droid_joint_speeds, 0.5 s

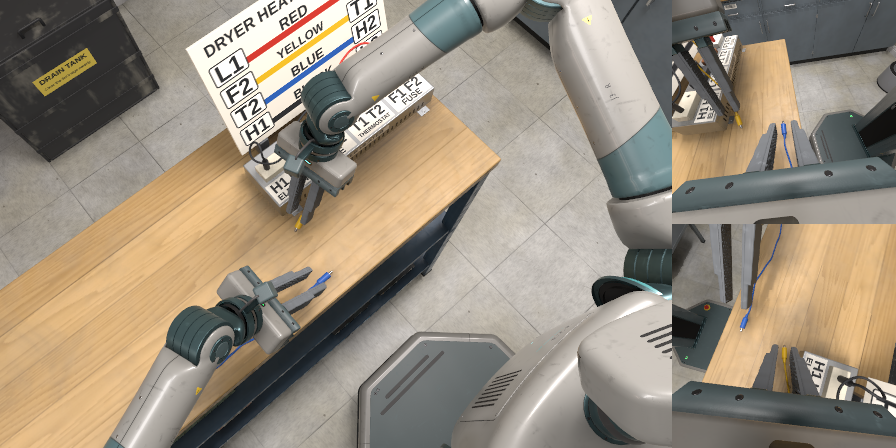R joints 113 20 -117 104 -61 49 -29, 558 32 74, -5 36 -93, 99 14 0, 22. L joints 77 60 -80 132 -77 52 -27, 447 106 73, -2 -71 -70, -100 3 0, 27. Torso joints 631. Base. Camera 248 229 1008, 25 -23 -94, -68 -73 0

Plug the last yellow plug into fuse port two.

[0.00, 0.00, 0.00, 0.01, -0.01, 0.00, -0.01, 0.83, 0.00, -0.01, 0.00, 0.00, -0.01, 0.00, 0.02, 0.79, 0.000, 0.000, 0.000, 0.000]
